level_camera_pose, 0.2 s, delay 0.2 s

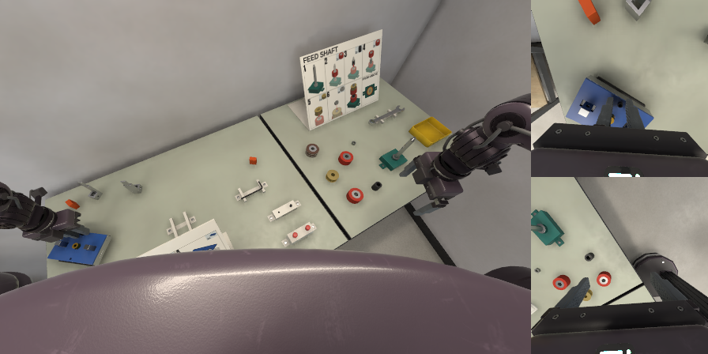R 418 532 245, 0 100 0, 1 0 -100, 110. L -603 672 163, 0 100 0, 94 0 35, 22. Base. Camera 725, 0 88 48, 100 0 0
R605633311500600500501500400110 L349668291500600500594500535022 B500500500

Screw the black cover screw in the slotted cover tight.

L349668291501600500537500593022
